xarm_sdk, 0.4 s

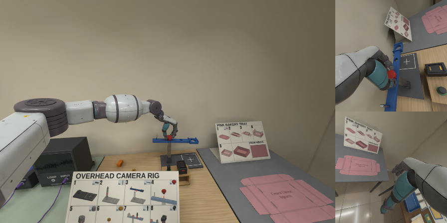R 619 -606 1246, 0 0 -100, 100 0 0, 119, tips 21 -13 152, 30 130 154, 6 130 155. L 863 318 1052, -1 2 -100, -85 53 2, 31, tips 21 -31 153, 30 -82 155, 5 -83 154. Base. Head 25 17. Camera 216 39 1450, 87 40 -30, 42 -91 0
right.set_servo_cartesian([618.6, -606.4, 1245.8, -180.0, 0.0, 90.0])
right.set_gripper_position(850)
right.move_thumb(21.3, -13.5, 151.9)
right.move_index(30.0, 129.6, 153.6)
right.move_middle(5.7, 130.2, 154.5)
left.set_servo_cartesian([863.0, 318.1, 1052.2, 179.1, 0.9, -122.0])
left.set_gripper_position(224)
left.move_thumb(21.0, -31.0, 152.8)
left.move_index(30.1, -82.3, 154.7)
left.move_middle(5.4, -83.1, 153.6)
base.move(0.0, 0.0, 0.0)
head.move(24.5, 17.3)

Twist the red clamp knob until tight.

right.set_servo_cartesian([618.8, -607.1, 1245.3, -179.9, 0.0, 90.0])
left.set_servo_cartesian([862.4, 318.9, 1052.3, 179.5, -0.1, -147.9])
left.set_gripper_position(119)
left.move_thumb(23.1, -44.8, 149.9)
left.move_index(29.8, -73.7, 152.6)
left.move_middle(5.7, -81.3, 153.0)
base.move(0.0, 0.1, 0.0)
